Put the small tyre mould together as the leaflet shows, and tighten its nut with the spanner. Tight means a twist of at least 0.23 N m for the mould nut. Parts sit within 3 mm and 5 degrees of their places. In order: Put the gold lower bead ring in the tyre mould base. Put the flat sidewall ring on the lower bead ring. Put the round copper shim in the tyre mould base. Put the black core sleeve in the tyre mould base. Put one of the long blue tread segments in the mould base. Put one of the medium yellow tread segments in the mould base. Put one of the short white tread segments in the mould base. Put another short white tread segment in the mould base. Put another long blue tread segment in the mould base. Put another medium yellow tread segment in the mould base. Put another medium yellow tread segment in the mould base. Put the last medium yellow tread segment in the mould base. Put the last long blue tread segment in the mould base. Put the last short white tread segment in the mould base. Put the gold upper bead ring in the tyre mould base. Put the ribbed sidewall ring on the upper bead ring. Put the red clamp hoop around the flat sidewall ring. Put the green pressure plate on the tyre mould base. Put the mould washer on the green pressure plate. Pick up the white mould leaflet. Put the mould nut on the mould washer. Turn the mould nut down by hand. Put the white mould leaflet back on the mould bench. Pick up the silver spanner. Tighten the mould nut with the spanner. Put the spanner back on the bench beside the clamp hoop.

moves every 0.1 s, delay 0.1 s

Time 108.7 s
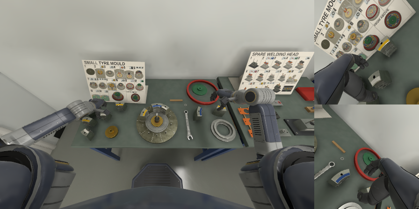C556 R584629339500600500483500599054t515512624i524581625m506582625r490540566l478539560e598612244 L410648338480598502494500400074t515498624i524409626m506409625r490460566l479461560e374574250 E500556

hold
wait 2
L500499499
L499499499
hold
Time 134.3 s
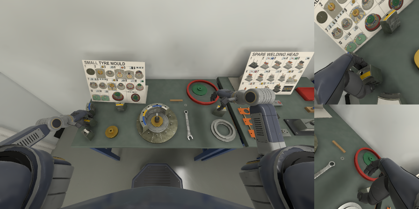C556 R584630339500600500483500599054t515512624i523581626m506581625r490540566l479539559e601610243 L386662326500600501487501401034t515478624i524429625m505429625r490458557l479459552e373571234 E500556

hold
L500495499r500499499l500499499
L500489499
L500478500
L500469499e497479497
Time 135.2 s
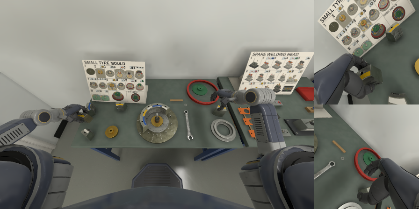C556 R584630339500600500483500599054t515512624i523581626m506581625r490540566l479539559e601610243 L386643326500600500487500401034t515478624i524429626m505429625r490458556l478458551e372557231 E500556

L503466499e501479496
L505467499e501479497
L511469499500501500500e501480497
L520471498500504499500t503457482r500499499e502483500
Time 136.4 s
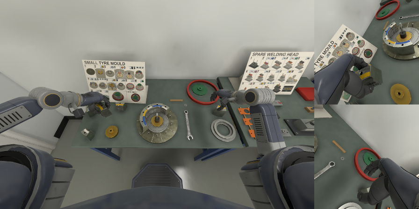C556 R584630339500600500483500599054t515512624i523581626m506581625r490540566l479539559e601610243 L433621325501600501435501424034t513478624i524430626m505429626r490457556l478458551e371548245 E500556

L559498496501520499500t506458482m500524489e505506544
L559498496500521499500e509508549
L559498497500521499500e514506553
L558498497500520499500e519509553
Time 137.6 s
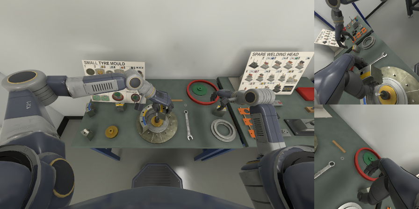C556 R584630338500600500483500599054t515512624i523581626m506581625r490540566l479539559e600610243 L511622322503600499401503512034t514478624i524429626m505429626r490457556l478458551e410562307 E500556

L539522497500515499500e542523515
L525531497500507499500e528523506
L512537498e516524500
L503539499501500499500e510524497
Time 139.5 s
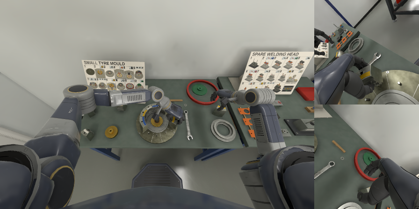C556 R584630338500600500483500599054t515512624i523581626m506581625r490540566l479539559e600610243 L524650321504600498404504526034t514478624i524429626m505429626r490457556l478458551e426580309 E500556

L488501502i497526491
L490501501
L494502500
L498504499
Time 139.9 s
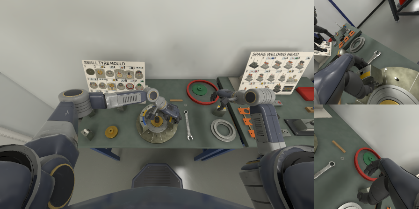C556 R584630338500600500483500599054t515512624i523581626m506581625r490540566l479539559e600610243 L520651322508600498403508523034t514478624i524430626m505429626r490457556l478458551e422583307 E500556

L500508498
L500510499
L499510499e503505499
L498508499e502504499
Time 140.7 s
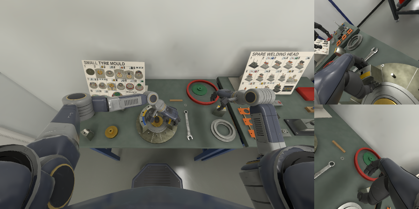C556 R584630338500600500483500599054t515512624i523581626m506581625r490540566l479539559e600610243 L520658322508600498403508523034t514478624i524429626m505429626r490457556l478458551e422586305 E500556

L498499499t503477494i498514496m500513495
Lt500501500i500501500m500501500
Lt500501500i500499500m500499500
L499500499t500502500i500498500m500498500
Lt500503500i500497500m500497500
Lt500507500i500493500m500493500r500501502l500501501
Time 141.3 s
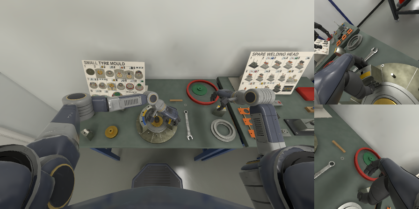C556 R584630338500600500483500599054t515512624i523581626m506581625r490540566l479539559e600610243 L520658322508600498403508523039t514481624i524427626m506426626r490457556l478458551e423586306 E500556

Lt500514500i500486499m500486499r500504504l501503503
Lt501515500i499484499m500485499r500502506l501502505
hold
Li500496500m501496500r500500503l500500502
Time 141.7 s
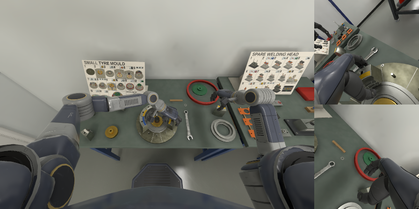C556 R584630338500600500483500599054t515512624i523581626m506581625r490540566l479539559e600610243 L520658322508600498403508523066t515494624i524413625m506413625r490460560l479461554e423586305 E500556

L499499499t500501500r500500503l500500502
Lr500500503
Lr500500504l500500502
hold
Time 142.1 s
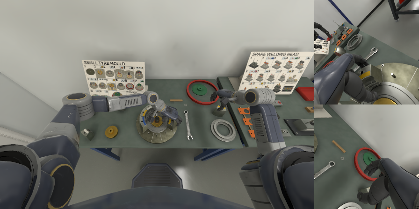C556 R584630338500600500483500599054t515512624i523581626m506581625r490540566l479539559e600610243 L520658322508600498403508523074t515498624i524409625m507409625r490460566l478461558e423586305 E500556

L499499499l501500502
hold
L499491499
L499479499
L499471499e495483506
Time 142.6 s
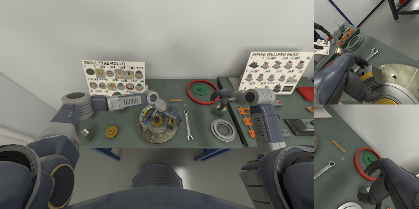C556 R584630338500600500483500599054t515512624i523581626m506581625r490540566l479539559e600610243 L520655322507600498403508524074t515498624i524409625m507409625r490460567l479461559e422586306 E500556

L499468499r500500499e494480506
L497467500e493482504
L494467501e490483502
L488470503500497500500e486483500
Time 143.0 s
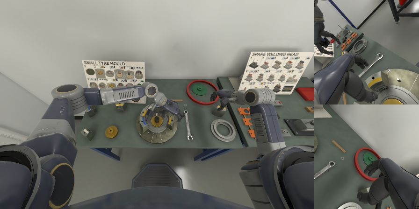C556 R584630338500600500483500599054t515512624i523581626m506581625r490540566l479539559e600610243 L519639323508600498403508523074t515498624i524409625m507409625r490460566l479461559e418576308 E500556

L482474505500492500500e480483496
L474479508500484500500e472481491
L464485512500475501500e464477485
L456491515500470501500e462475480
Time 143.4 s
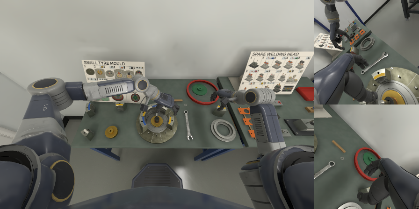C556 R584630338500600500483500599054t515512624i523581626m506581625r490540566l479539559e600610243 L510630326507600500400507505074t515498624i524409625m507409625r490460566l479461559e410569306 E500556

L451496517499469501500e464475477
L449499518499469501500e468474476
L448500519500469501500e473475477
L449500519499469502500e477482477
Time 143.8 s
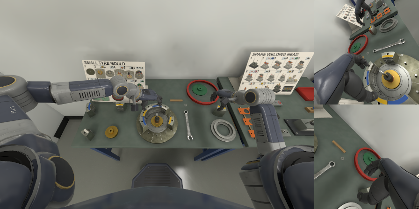C556 R584630338500600500483500599054t515512624i523581626m506581625r490540566l479539559e600610243 L488629335505600502409506458074t515498624i524409625m507409625r490460566l479461559e394557296 E500556

L449500518499469502500e479492476
L449500518499468501500e481500476
L448499519499468501500e483505477
Re501500500 L449499520499469501500e487508480
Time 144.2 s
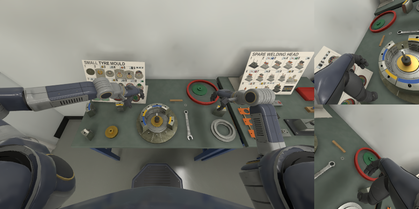C556 R584630338500600500483500599054t515512624i523581626m506581625r490540566l479539559e600610243 L465629344502600502440503420074t515498624i524409625m507409625r490460566l479461559e384553285 E500556

L450500519499469501500e491510484
L453504518499468501500e494513489
L458510516499468501500e499517496
L467519512499475501500e501520499
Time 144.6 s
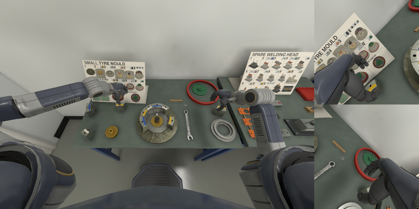C556 R584630339500600500483500599054t515512624i523581626m506581625r490540566l479539559e601610243 L441631353500600501490501401074t515498624i524409625m507409625r490460566l479461559e379560277 E500556

L475529509499487500500e502521499
L484535505499495500500e503521500
L492534502e504522500
L498525500e504516501
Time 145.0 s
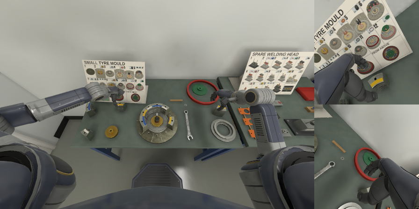C556 R584630338500600500483500599054t515512624i523581626m506581625r490540566l479539559e601610243 L433643356500600500503500400074t515498624i524409625m507409625r490460566l479461559e380566276 E500556

L500511499
hold
hold
hold
hold
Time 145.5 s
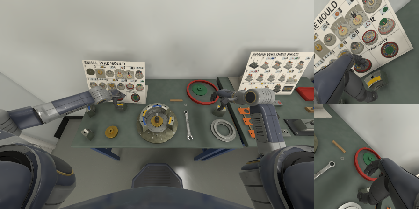C556 R584630338500600500483500599054t515512624i523581626m506581625r490540566l479539559e601610243 L433648356500600500502500400074t515498624i524409625m507409625r490460566l479461559e381571276 E500556

L501499499
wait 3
L501511499t500490500i500509500m500508500
L501522499t500487500i500512500m500512500
L500525500t500488500i500512500m500512500
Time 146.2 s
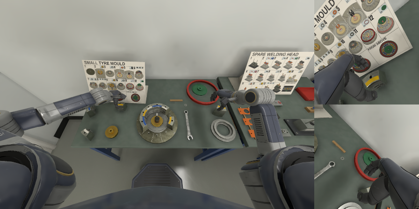C556 R584630339500600500483500599054t515512624i523581626m506581625r490540566l479539559e601610243 L433652356500600500502500400064t515493624i524414625m507413625r490460566l479461559e381572276 E500556

L499523500t500489500i500512500m500512500e506514502
L500519499t500490500i500512500m500512500e505511501
L500513498t500491500i500512500m500512500e504510500
L500507498t501495499i499503499m500503499e502505500
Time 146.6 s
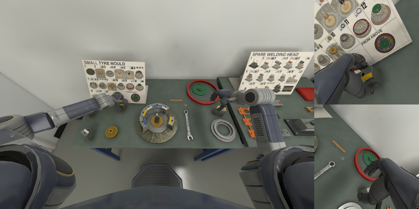C556 R584630338500600500483500599054t515512624i523581626m506581625r490540566l479539559e601610243 L433661357500600500502500400039t515481625i524428626m507428626r490460566l479461559e384579276 E500556

Lt502476494i498511497m499510496r500500498l500500498e501502501
Lt504460485i497518494m499517492r500500497
Lt505457482i497521493m499520491r500500497l501500497
Lt505457482i497525492m499523491r500500497
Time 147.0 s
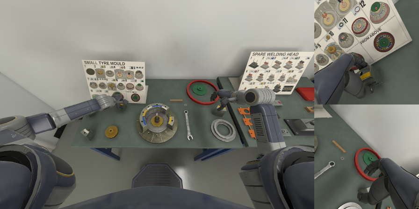C556 R584630339500600500483500599054t515512624i523581626m506581625r490540566l479539559e601610243 L433662357500600501502501400035t515478624i524429625m506429625r490460564l479461558e384580276 E500556

Lr500500497l501500497
Lr500500497
Lr500500497l500500498
Lr500500497l500500498
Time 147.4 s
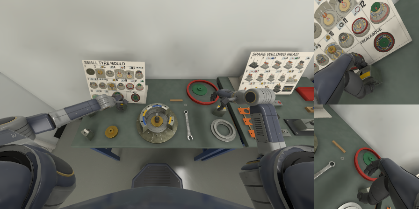C556 R584630339500600500483500599054t515512624i523581626m506581625r490540566l479539559e601610243 L433662357500600501502501400034t515478624i524429625m506429625r490460560l480461554e384580276 E500556

hold
hold
Lr499499499l500499499
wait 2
L499496498r500499499l500499499
L499489498
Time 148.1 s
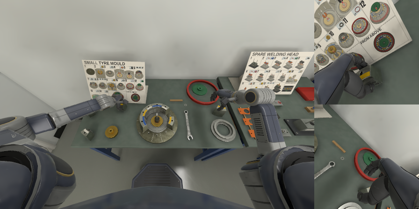C556 R584630339500600500483500599054t515512624i523581626m506581625r490540566l479539559e601610243 L433662357500600501502501400034t515478624i524429625m506429625r490459557l479460552e384580276 E500556

L499478499
L500468499r500498499l500499499e494478503
L501462499e494475503
L501463499e495477502
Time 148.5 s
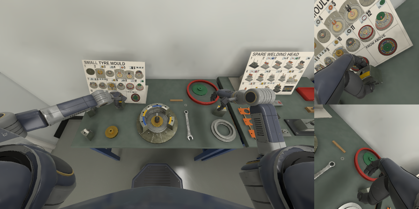C556 R584630338500600500483500599054t515512624i523581626m506581625r490540566l479539559e601610243 L433652356500600500503500400034t515478624i524429625m506429625r490458556l478458551e382574276 E500556

L500465499e496477502
L500465499e496476501
L501465499e498477502
L504467498500501500500e499480502
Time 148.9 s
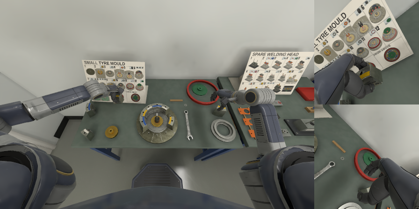C556 R584630338500600500483500599054t515512624i523581626m506581625r490540566l479539559e601610243 L433637356500600500502500400034t515478624i524429625m506429625r490457556l478458550e380564276 E500556

L514476496501505500500e501486504
L526487494501510500500e504494508
L541494491500516500500e508497515
L553498489500521500500e512499521
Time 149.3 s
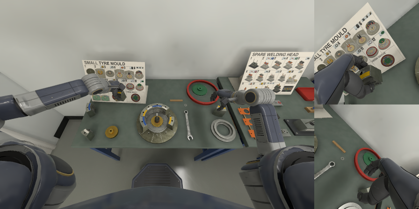C556 R584630338500600500483500599054t515512624i523581626m506581625r490540566l479539559e601610243 L442629355500600501491501400034t515478624i524429625m506429625r490457556l478458550e380558277 E500556

L558499487501523500500e517500525
L559498487501523499500e519500526
L559498486501523499500e521499527
L558498486501523499500e525500528
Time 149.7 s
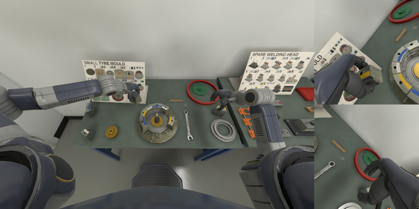C556 R584630338500600500483500599054t515512624i523581626m506581625r490540566l479539559e600610243 L468629349501600501457501410034t515478624i524429625m506429626r490457556l478458550e386558288 E500556

L558498487501523499500e528500528
L558498487501523499500e531498528
L558498487501523499500e534499527
L558498487501523499500e539500526
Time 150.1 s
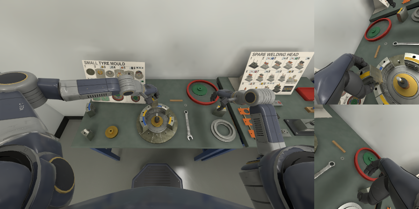C556 R584630338500600500483500599054t515512624i523581626m506581625r490540566l479539559e600610243 L494629344502600502428503431034t515478624i524429625m506429626r490457556l478458550e399558300 E500556

L557497487500522498500e540501523
L553499488500521498500e540507519
L541505490501516499500t503458482e532510513
L526513493501511499500e522514507
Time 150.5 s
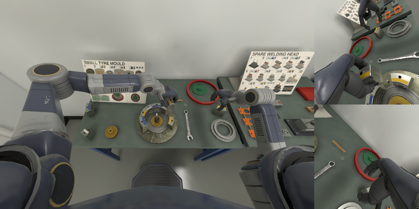C556 R584630338500600500483500599054t515512624i523581626m506581625r490540566l479539559e600610243 L520630338504600501408504460034t515478624i524429625m506429626r490457556l478458550e420560312 E500556

L511527496e513520502
L501537498500501499500e508524499
L498538499e506523498
L498532499e507520498
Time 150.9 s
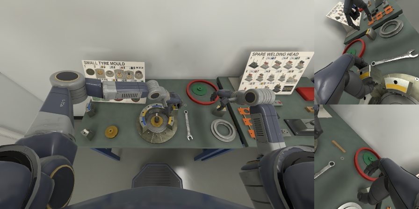C556 R584630338500600500483500599054t515512624i523581626m506581625r490540566l479539559e600610243 L524645338505600501407504464034t513477624i524429625m506428626r490457556l478458550e425569312 E500556

L499517499e503512498
L499504498t507458482m499524489e500503499
hold
hold
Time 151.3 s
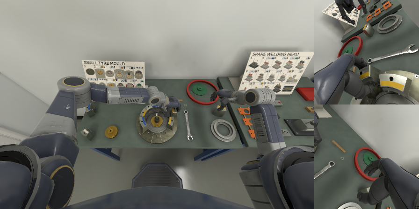C556 R584630338500600500483500599054t515512624i523581626m506581625r490540566l479539559e600610243 L523650338505600501407505464034t514478624i524429625m507428626r490457556l478458550e425572311 E500556

hold
hold
L498497499
hold
hold
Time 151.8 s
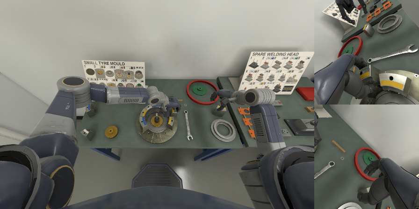C556 R584630338500600500483500599054t515512624i523581626m506581625r490540566l479539559e600610243 L523650338505600501407505464034t514478624i524429625m507429626r490457556l478458550e425572311 E500556

hold
L493500497502498498500
L489501494503496496500
L489501493
L491500494e492501497
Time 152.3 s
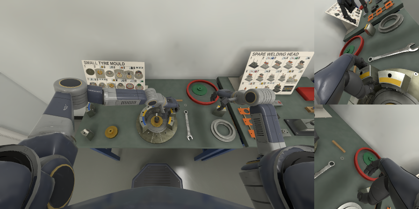C556 R584630338500600500483500599054t515512624i523581626m506581625r490540566l479539559e600610243 L521651337507600504408508462034t514478624i524429625m507429626r490457556l478458550e421573310 E500556

L495502496500500499500e497500499
L498504498e501502500
L499508499t507458482e503504500
L500510498e503506499
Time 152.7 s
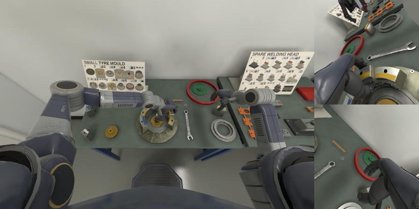C556 R584630338500600500483500599054t515512624i523581626m506581625r490540566l479539559e600610243 L519652336509600504408510461034t514478624i524429625m507429626r490457556l478458550e419574309 E500556

L499510498e503506499
L499508498e502505499
Le502502500
L498500498
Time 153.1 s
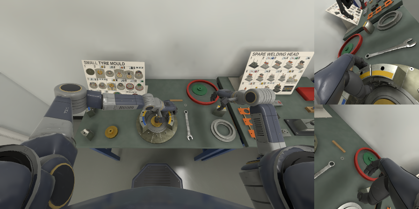C556 R584630338500600500483500599054t515512624i523581626m506581625r490540566l479539559e600610243 L519657336509600504408510461034t515478624i524429625m507429626r490457556l478458550e420578308 E500556

hold
hold
R509506503500507500500t500496500i501504499m500504500 L499500498t505467489i498519495m498519493
R520513507500515500500t500490500i501510499m500510500 Lt502488498i499507499m499507498
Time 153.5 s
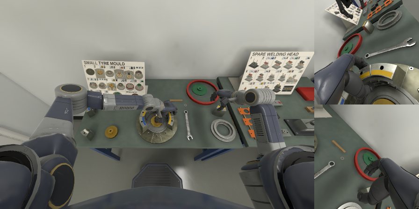C556 R586631339500600500487500599056t515512624i523582626m506582625r490540566l479539559e600611243 L519658336509600504408510461034t515478624i524429626m507429626r490457556l478458550e420578308 E500556

R529519510500521500500i500509500 Lt500501500i500499500m500499500
R534523512500525500500 Lt500502500i500498500m501498500
R533524512500526499500 L499499498t500503500i500497500m501497500
R528522510500525499500 L499496499t500504500i500497500m501497500
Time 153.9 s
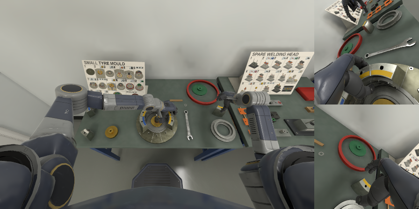C556 R600641344499600499523501597073t515503624i523591626m506591625r490540566l479539559e596614245 L519658336509600504408510461040t514480624i524426626m507425626r490457556l478458550e420578308 E500556

R522519508501516499500e498502506 L498486499t500509500i500491499m500491499r500502504l500502504
R516517506501506499500 L498475499t501507500i500494499m499494499r500501504l500501503
R509510502 L498470499r500502507l501502505e494482503
L496469498t500501500l501501503e494479503
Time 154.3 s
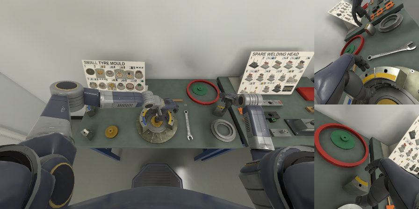C556 R608648347499600500537500593074t515503624i523591626m506591625r490540566l479539559e595614246 L519650336509600504408510461055t515488624i524419625m507418625r490459560l478460554e419575309 E500556

L492470498r500501505e491478501
L486471499500499500500r500500502l500500502
L476473500500494501500t500499500r500500502
L466477500499489501500l500500502
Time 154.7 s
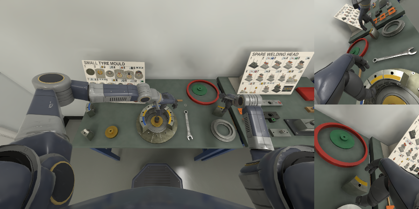C556 R608649347500600500537500593074t515503624i523591626m506591625r490540566l479539559e595614246 L514637336509600504409510459055t515488624i524419625m506418625r490460565l478461557e414566309 E500556

L455484500499486501500e465490480
L447492500499485502500l500500502e461492474
L444496500499484501500e463494470
L444497501499485501500e465495467
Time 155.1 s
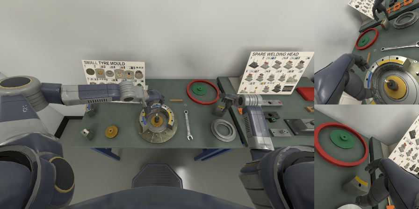C556 R608649347500600500537500593074t515503624i523591626m506591625r490540566l479539559e595614246 L493631337506600505420507440055t515488624i524419625m506418625r490460566l478461559e398561300 E500556

L444497501499485502500l501500500e467493465
L444497501499485502500e471492464
L444497501499485501500e475491463
L444497501498485501500e480489465
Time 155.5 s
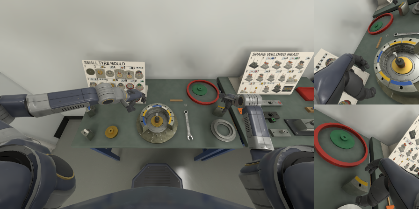C556 R608649347500600500537500593074t515503624i523591626m506591625r490540566l479539559e595614246 L468630338503600504436505423054t515488624i524419625m506418625r490460566l479461560e383559283 E500556

L444497500498485501500e482486465
L445497500499485501500
L445496501499485501500
L444497502498485501500e492487471
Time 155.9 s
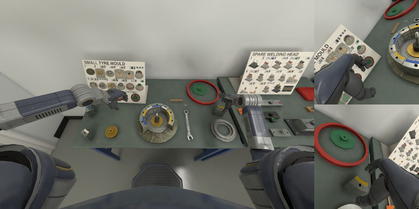C556 R608648348500600500537500593074t515503624i523591626m506591625r490540566l479539559e595614246 L443629338502600503456503410054t515488624i524419625m506418625r490460566l479461560e375554266 E500556

L445498502498484501500e495487476
L448499501499484501500e497492479
L458502500499488501500
L470505500499493501500
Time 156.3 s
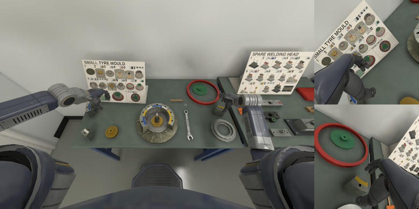C556 R608648348500600500537500593074t515503624i523591626m506591625r490540566l479539559e596614246 L420628339500600501479501402054t515488624i524419625m506418625r490460566l479461560e372549254 E500556

L485504500
L496501499
L500499499
hold
R500501499t500505500i500497500m500496500
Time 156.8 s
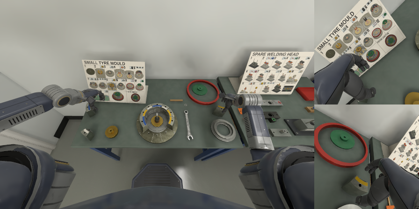C556 R608648348500600500537500593074t515503624i523591626m506591625r490540566l479539559e596614246 L414630339500600500482500402054t515488624i524419625m506418625r490460566l479461560e371549251 E500556

R500510499t500513500i500489500m500488500
R499520499t500513500i500489500m500488500
R499524499t500512500i500489500m500488500
R500523499t500510500i500488500m500488500
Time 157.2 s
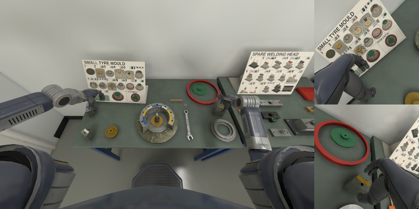C556 R608653348500600500537500593053t515513624i523582626m506581625r490540566l479539559e594616246 L414629339500600500482500402054t515488624i524419625m506418625r490460566l479461560e371549251 E500556

R501519499t500509500i500488500m500488500
R501513499t500509500i500487500m500491500
R499508498t501507499i500496499m500496498
R499504498t502526492i499489496m499489494r500500497l500501498
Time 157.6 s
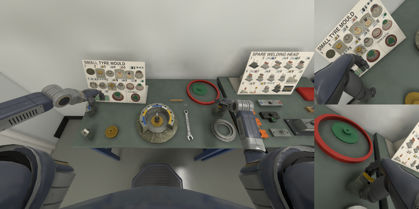C556 R608661348500600501537499593038t515519625i524572627m506572627r490540566l479539559e591617245 L414629339500600500482500402054t515488624i524419625m506418625r490460566l479461560e371549251 E500556

Rt505542483i498482493m499482491l501500497
Rt506544481i497479493m499479491r500500497l501501497
Rt506544481i497477493m499477491r500500497l501501498
Rr500500497l500500498
